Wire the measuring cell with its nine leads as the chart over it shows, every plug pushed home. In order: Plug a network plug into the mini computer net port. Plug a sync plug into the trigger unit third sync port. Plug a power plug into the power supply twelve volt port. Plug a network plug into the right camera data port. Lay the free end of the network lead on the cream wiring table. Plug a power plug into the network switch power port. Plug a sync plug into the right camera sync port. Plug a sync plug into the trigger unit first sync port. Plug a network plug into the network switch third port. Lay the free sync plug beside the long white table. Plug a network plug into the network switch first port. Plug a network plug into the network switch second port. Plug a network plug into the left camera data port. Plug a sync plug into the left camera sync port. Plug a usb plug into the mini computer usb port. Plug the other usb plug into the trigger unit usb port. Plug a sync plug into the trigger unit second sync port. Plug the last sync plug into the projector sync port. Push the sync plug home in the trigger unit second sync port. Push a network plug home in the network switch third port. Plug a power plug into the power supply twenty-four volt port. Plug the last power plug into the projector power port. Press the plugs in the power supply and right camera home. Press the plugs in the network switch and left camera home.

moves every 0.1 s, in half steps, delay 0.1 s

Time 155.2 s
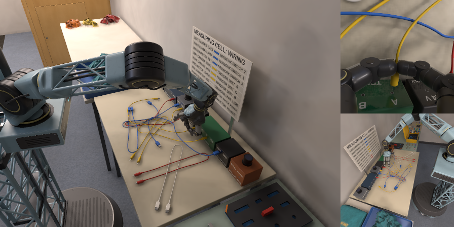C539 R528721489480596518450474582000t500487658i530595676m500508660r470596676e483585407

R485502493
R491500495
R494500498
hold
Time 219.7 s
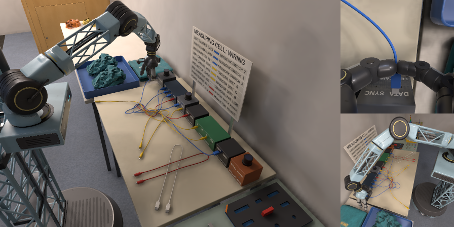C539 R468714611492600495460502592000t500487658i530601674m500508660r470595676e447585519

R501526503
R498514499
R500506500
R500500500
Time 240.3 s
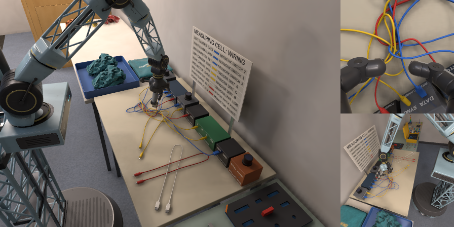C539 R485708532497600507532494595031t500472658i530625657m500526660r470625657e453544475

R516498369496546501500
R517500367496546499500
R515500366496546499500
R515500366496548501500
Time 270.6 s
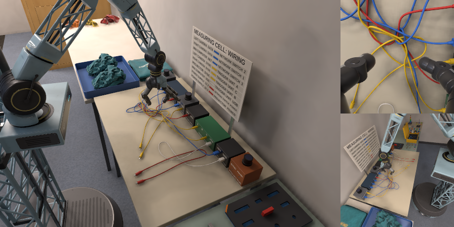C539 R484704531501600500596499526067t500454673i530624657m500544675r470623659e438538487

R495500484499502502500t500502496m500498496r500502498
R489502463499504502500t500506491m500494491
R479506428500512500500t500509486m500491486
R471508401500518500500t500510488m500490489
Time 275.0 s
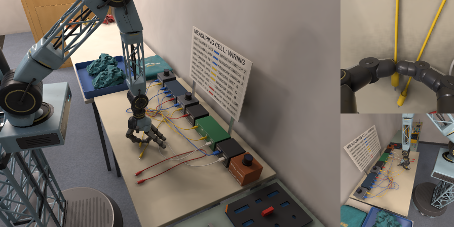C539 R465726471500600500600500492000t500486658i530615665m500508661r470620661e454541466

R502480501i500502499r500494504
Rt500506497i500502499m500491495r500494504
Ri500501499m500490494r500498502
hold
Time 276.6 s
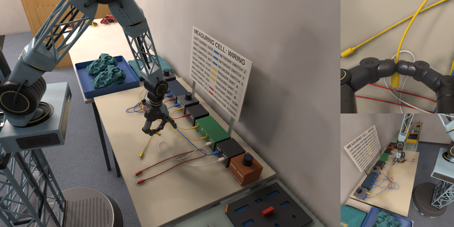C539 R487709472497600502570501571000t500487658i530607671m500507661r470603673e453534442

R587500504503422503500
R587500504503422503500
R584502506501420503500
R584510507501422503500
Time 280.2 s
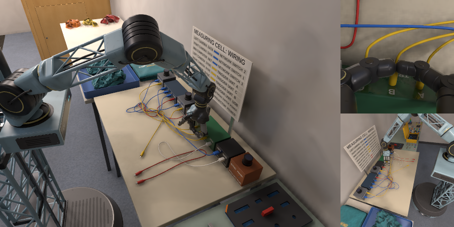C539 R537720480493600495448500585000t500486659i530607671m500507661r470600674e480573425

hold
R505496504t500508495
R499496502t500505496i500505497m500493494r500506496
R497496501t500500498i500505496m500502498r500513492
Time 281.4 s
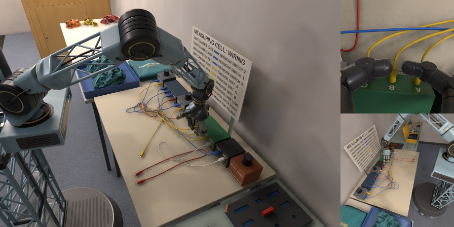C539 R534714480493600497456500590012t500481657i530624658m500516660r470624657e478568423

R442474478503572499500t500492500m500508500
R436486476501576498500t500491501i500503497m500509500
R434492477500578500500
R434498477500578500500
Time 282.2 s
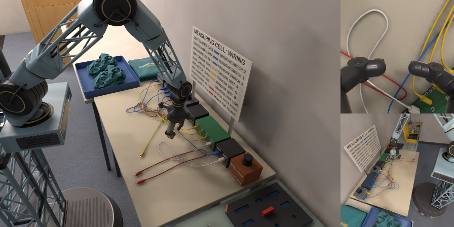C539 R508709470498600504558498581031t500472658i530622659m500526660r470624657e462543429

R434500477498578499500
R434500477498578499500
R434500477497576501500
R433500479497576501500
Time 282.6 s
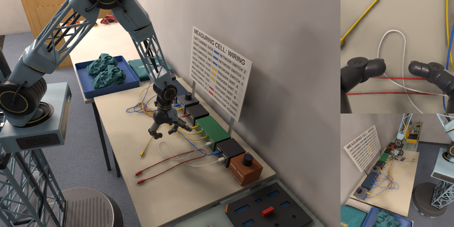C539 R495709466500600503593499538031t500472658i530622659m500526660r470625657e455535439

R433500479497576501500
R434502477497572501500
R436508476497564501500
R440518479497548501500
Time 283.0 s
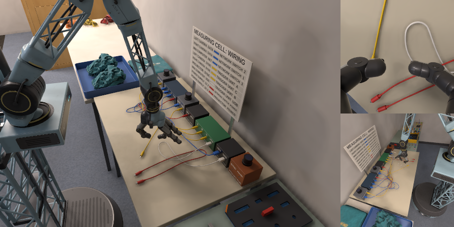C539 R481710461501600502599499485031t500472658i530622659m500526660r470625657e448530447

R447526481497532501500
R464532489497516501500
R479536493
R492530500
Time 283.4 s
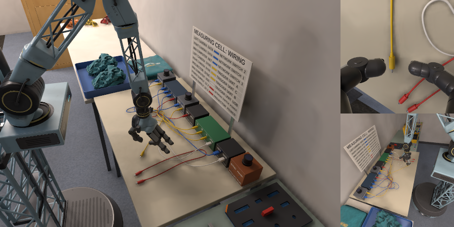C539 R472715458501600500594499465031t500472658i530622659m500526660r470625657e449532451

R498520499
R500508500
hold
hold
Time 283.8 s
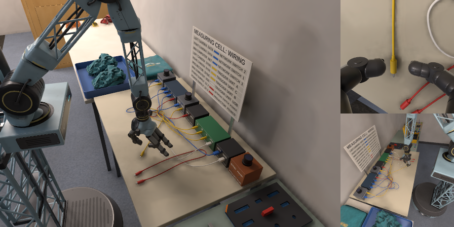C539 R471719458501600500594499466031t500472658i530622659m500526660r470625657e453535452

R500500500
R500502500t500503500i500503497m500498500
R499510497t500506500m500495500
R497520497500498500500
R493528496499496502500i500503497m500495500
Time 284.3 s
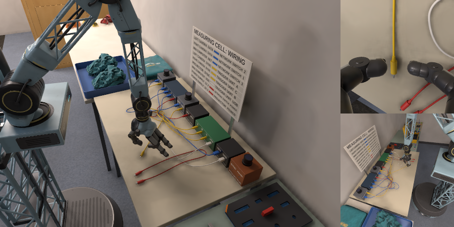C539 R471720457501600500594499466026t500475658i530622660m500524660r470625657e453536453

R492532498499494502500t500503500m500495500
R492530498
R494526498t500503500m500497500
R498518499500498500500t500499499m500499499
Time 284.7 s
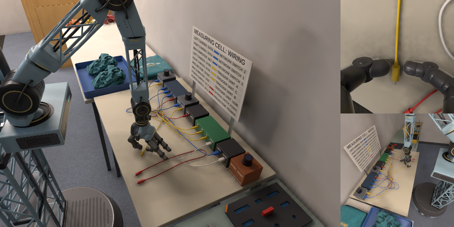C539 R470726457500600500595500469017t500478658i530621660m500519660r470625657e458541454

R500514500t500502499i500502498m500495498r500498501
Rt500501500i500504496m500499500r500500499
Rt500501499i500503497m500498499r500499500
Rt500504498i500501499m500494498r500495504
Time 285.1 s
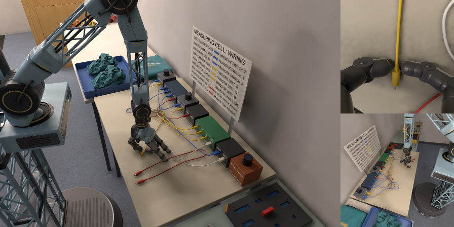C539 R470729457500600500595500469013t500479658i530620661m500516659r470623658e460544454

Rt500502500i500505496m500498501r500501499
Rt500504501m500497502r500502499
Rt500504501m500497502
Rt500504501m500496501
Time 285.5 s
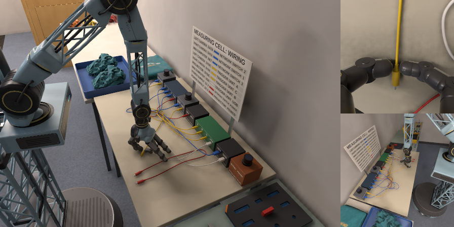C539 R470729457500600500595500469008t500482657i530622660m500513660r470624657e460544454

Rt500504500m500495500
Rt500504500m500495500
R500498500t500504500m500497500
R500494500t500501499i500501499m500496498r500499501
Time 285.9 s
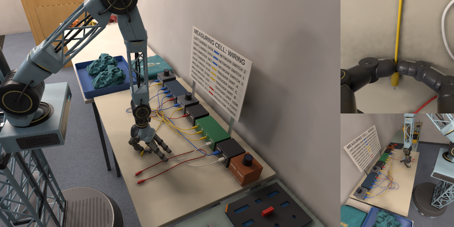C539 R470729457500600500595500469000t500486658i530623659m500509661r470625657e460544454

R499488497t500503498i500499501m500493496r500496503
R501480498t500503498i500497502r500495504
R500474500t500504498i500496503m500493496r500493505
R500470500i500495504m500492496r500492506
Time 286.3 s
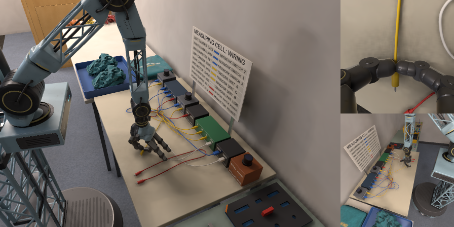C539 R470726457500600500595500469000t500486658i530620661m500507661r470620660e459542454

R500476500t500505497i500492506m500492495r500492506
R500486500i500492506m500491495r500493505
Rt500506497i500492506m500490494r500492505
Ri500492505r500492505
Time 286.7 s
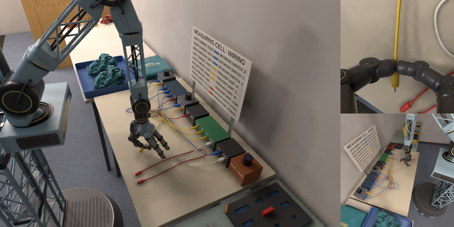C539 R470722457500600500595500469000t500486658i530613667m500507661r470612667e455538453

Rt500507496m500489493r500492505
Rt500508496i500495503m500488493r500492504
R503494499500498500500i500494503r500492504
R503484499500494500500i500493504r500492504
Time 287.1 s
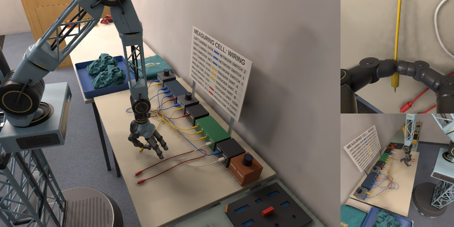C539 R470722457500600500595500469000t500487658i530605671m500507661r470602672e455538453

R513476493501488498500
R529472482501480498500i500495503m500487492r500496502
R549476471498474499500
R559486464498472499500
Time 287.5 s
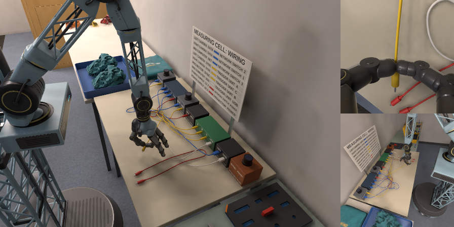C539 R474717454501600500598499480000t500487658i530598675m500507661r470596676e452535450

R564494464501472498500
R567498460501472498500
R570498459501472498500
R568500463501470498500
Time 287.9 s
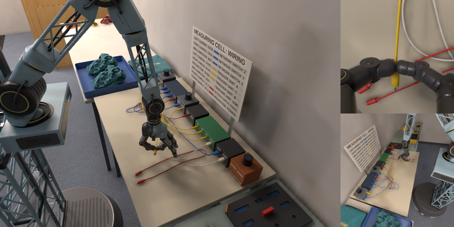C539 R487716447501600500600499500000t500487658i530597676m500507661r470595676e454535440

R566500462499472497500
R564500464499472497500e516516444
R558498468501474496500e512516443
R549500471501476498500e509514451
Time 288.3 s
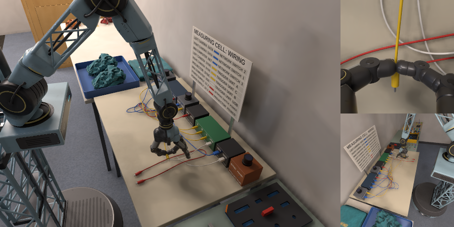C539 R501716440502600500598498521000t500487658i530597676m500507661r470595676e458538430

R536500480501480498500e508512467
R523500488501486498500
R515498492501492498500
hold
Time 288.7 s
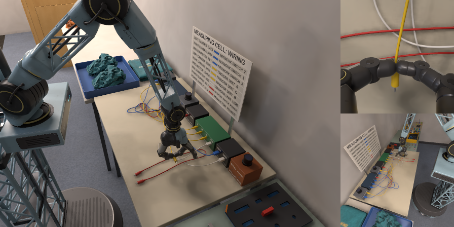C539 R507716436503600501594496533000t500487658i530597676m500507661r470595676e460541422

R501500498
hold
hold
R501500496
R504500493
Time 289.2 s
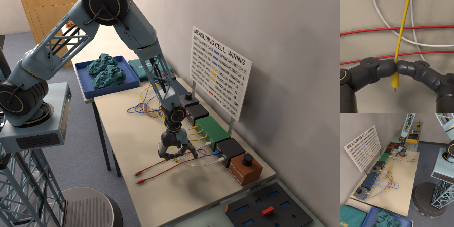C539 R508716436504600501594496533000t500487658i530597676m500507661r470595676e460541421

R507500490500498500500
R507500490
R507500490501498498500
R507500490
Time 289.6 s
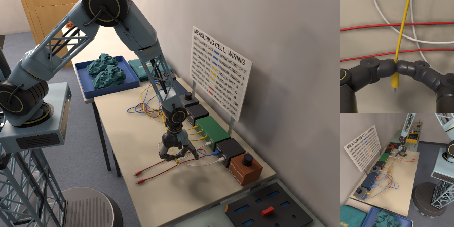C539 R509716434504600501594496534000t500487658i530597676m500507661r470595676e460541419

R507500490
R507500490
R507500490
R508498488500498500500
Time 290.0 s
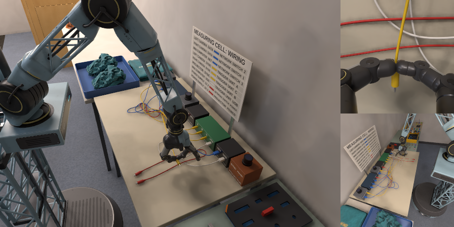C539 R510716432504600501594495535000t500487658i530597676m500507661r470595676e460542418

R508498488
R507500490501498498500
R507500490
R508500488
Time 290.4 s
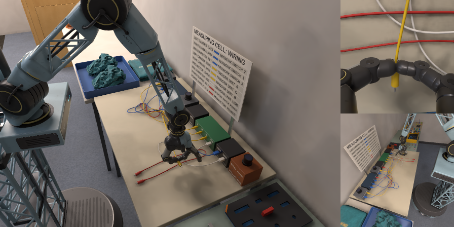C539 R512716430505600501593495535000t500487658i530597676m500507661r470595676e460542416

R508498488
R508498488
R508498488501498498500
R508500488
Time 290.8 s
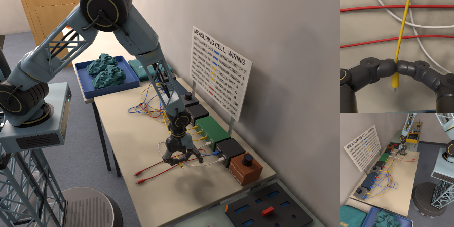C539 R513716428505600502593495536000t500487658i530597676m500507661r470595676e460543414

R508500488
R508500488
R508498488500498500500
R508498488
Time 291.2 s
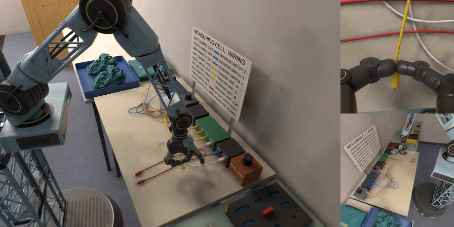C539 R515716426506600502593494536000t500487658i530597676m500507661r470595676e460543412

R508500488
R508500488
R508500488501498498500
R508500488
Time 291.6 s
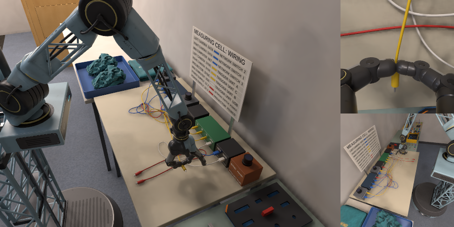C539 R516716424506600502593494537000t500487658i530597676m500507661r470595676e461544410

R508500488
R508500488
R508500488
R508500488
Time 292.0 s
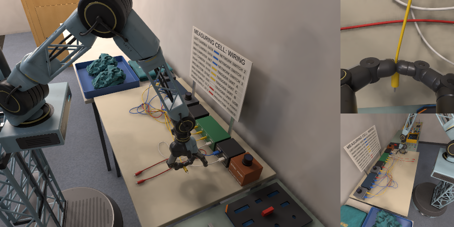C539 R518716422506600502592493538000t500487658i530597676m500507661r470595676e461545408

R508500488501498498500
R509498486
R507498485
R509498486
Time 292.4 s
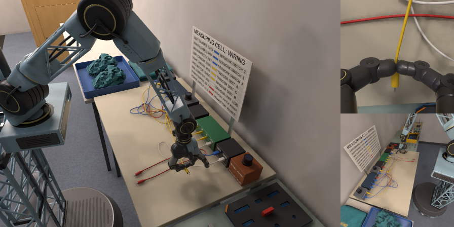C539 R519716421507600503592493539000t500487658i530597676m500507661r470595676e461545406

R509500486
R509500486500498500500
R509500486
R497498503500500500500
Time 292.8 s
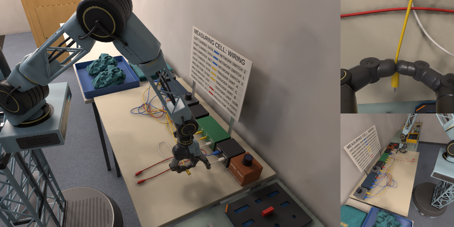C539 R521716418507600503592493539000t500487658i530597676m500507661r470595676e461546405

hold
hold
hold
hold
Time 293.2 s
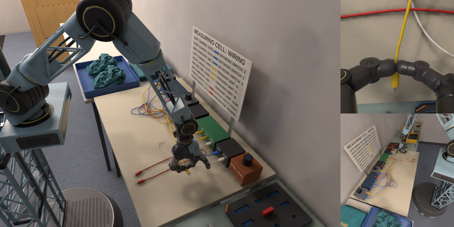C539 R520716419507600503592493539000t500487658i530597676m500507661r470595676e461546405

hold
hold
hold
R501500496
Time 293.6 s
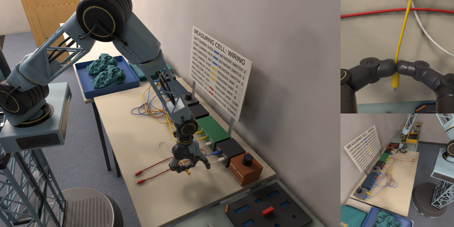C539 R520716419507600503592493539000t500487658i530597676m500507661r470595676e461546405

R504500493501498498500
R507500490
R507498490
R507498490
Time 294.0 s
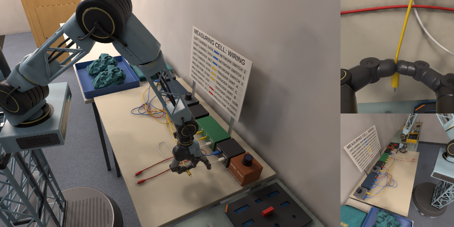C539 R521716418508600503591492540000t500487658i530597676m500507661r470595676e461546404

R508498488
R509500486501498498500
R509500486
R509498486
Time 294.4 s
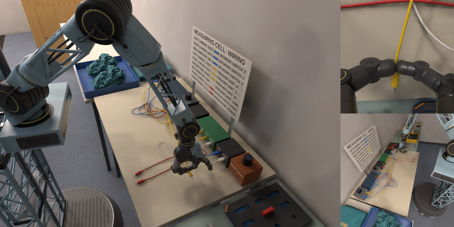C539 R523716416508600503591491540000t500487658i530597676m500507661r470595676e461547402

R511498487
R509500486
R509500484
R507500483501498498500
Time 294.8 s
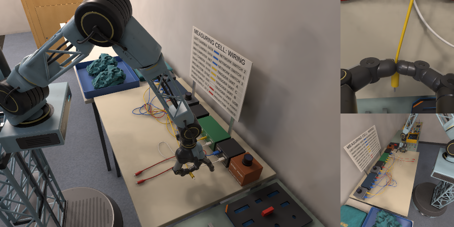C539 R524716415508600503591491541000t500487658i530597676m500507661r470595676e461547401

R498500499500500500500
hold
hold
hold
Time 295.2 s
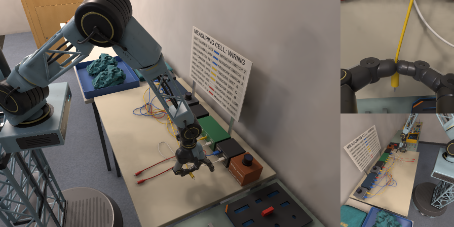C539 R524716415508600503591491541000t500487658i530597676m500507661r470595676e461548401

hold
hold
hold
hold
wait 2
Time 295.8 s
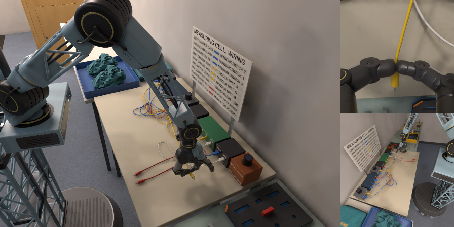C539 R524716415508600503591491541000t500487658i530597676m500507661r470595676e461548401

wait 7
R496498505501498498500t500509495i500501499m500485491
R493498515t500512493m500481487
R490498531t500512492i500500499
R490500545i500498500m500480486
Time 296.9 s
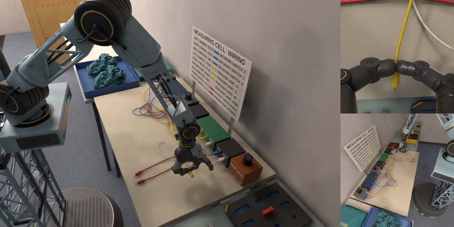C539 R523716416509600504591490541000t500487658i530597675m500507661r470595676e460547401

R486500557i500497501
R486500558
R488500551
R492500539
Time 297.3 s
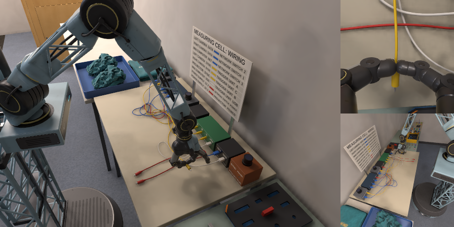C539 R521716427509600504590490541000t500487658i530595676m500507661r470595676e461545409

R493500527
R495500515
R498500499
R504498482
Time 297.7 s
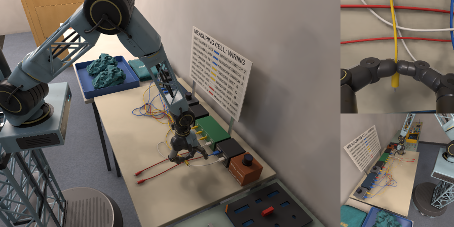C539 R520716432509600504591490541000t500487658i530595676m500507661r470595676e462545414

R510498463
R514500450
R514500443
R512500447
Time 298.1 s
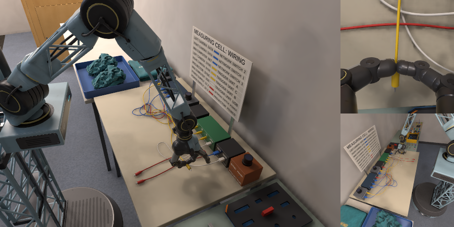C539 R522716424509600504591490541000t500487658i530595676m500507661r470595676e461545409

R510498461
R505500477
R503500490
hold
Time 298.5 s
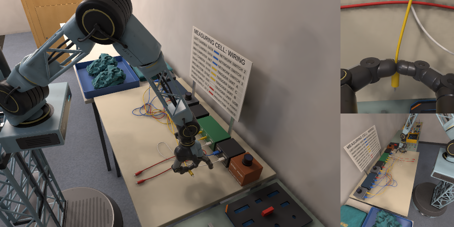C539 R523716417509600504590490541000t500487658i530595676m500507661r470595676e461547403

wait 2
R501500496
R504500493
R506500489
R506500489
